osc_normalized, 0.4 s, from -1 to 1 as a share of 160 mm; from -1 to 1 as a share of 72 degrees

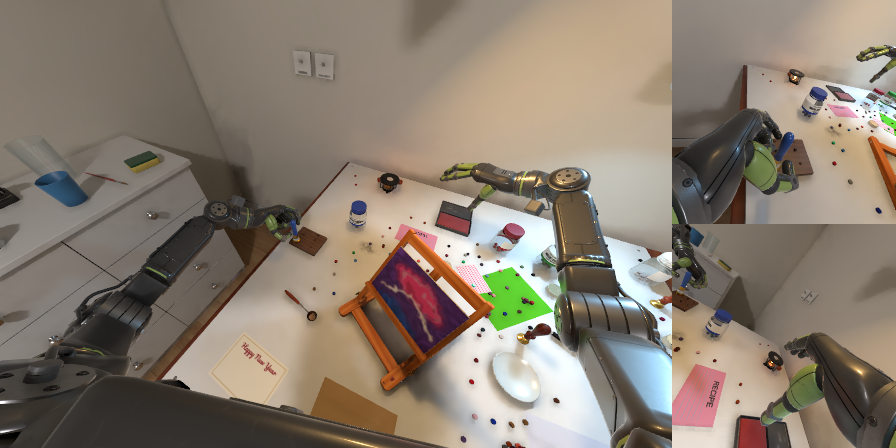R 660 -249 167, 28 41 -87, 48 73 50, 96, tips 15 -12 123, 21 106 124, 4 106 125, -13 107 122, -28 104 102. L 521 212 62, -18 -79 -59, -97 23 -1, 22, tips 17 -21 106, 17 -72 108, 7 -44 74, -10 -41 64, -22 -38 58. Base. Head 10 48. Camera 101 14 593, 66 12 -74, 17 -98 0

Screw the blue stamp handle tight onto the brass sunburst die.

[0.000, 0.000, 0.000, 0.000, 0.000, 0.000, -1.00, 0.000, 0.000, 0.000, 0.000, 0.000, 0.000, 0.000, 0.000, 0.000, 0.000, 0.000, 0.000, 0.000, 0.000, 0.000, 0.007, 0.009, 0.087, 0.203, -0.027, 0.111, 0.54, 0.000, 0.000, 0.000, 0.000, 0.000, 0.000, 0.000, 0.000, 0.000, 0.002, 0.006, 0.006, 0.000, 0.000, 0.000, 0.000, 0.000, 0.000, 0.000, 0.000]
